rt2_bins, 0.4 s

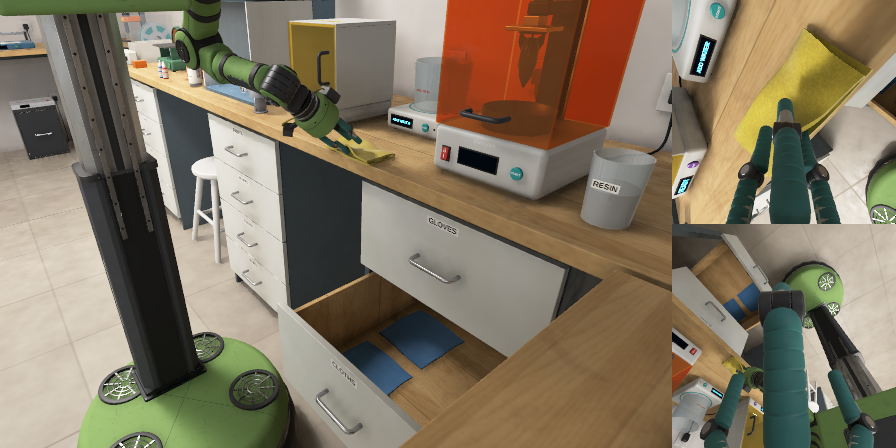R 410 52 1272, 0 0 -100, 0 -100 0, 102. L 150 452 895, 1 77 -64, 87 -32 -38, 28. Camera 900 -177 1196, -70 54 -47, 62 78 -1

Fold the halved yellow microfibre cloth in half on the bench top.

0 128 128 128 128 128 128 0 128 120 134 84 129 128 167
